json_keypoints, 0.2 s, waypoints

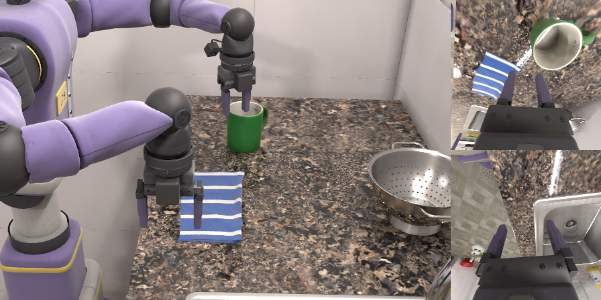R 300 -260 140, 0 0 -100, 100 1 0, 68. L 401 146 127, 1 1 -100, 90 43 1, 34. Camera 371 -963 671, 1 86 -50, 100 0 2
{"right": {"points": [299.9, -260.0, 259.8, 255.8, -260.5, 139.8, 343.8, -260.0, 139.7]}, "left": {"points": [399.6, 145.2, 246.9, 425.2, 157.6, 127.3, 376.5, 134.2, 126.6]}}

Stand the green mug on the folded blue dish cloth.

{"right": {"points": [299.9, -259.8, 259.8, 255.8, -260.5, 139.8, 343.8, -260.0, 139.8]}, "left": {"points": [396.6, 160.6, 245.8, 419.5, 176.2, 126.0, 374.4, 146.5, 125.7]}}
